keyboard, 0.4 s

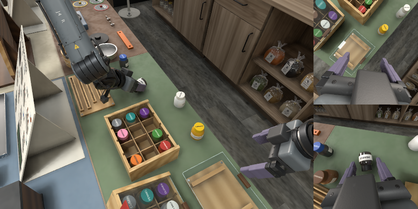R -76 571 583, 43 71 57, 80 0 -60, 62. L 246 447 215, -36 91 23, 54 0 84, 94. Base. Camera 1415, 1 77 64, 100 -1 0

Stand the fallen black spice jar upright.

R> d4 f7 w6
